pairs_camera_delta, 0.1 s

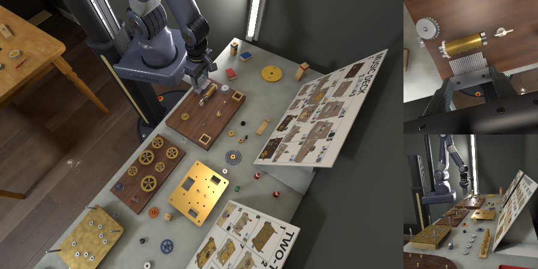R -4 -218 805, 7 42 90, -59 75 -30, 59. Base. Camera 720, -8 -42 -90

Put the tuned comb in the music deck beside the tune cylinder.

position x=-1 y=+1 z=+1 grip=-8 | base forward=+0 left=+0 turn_left=+0.0
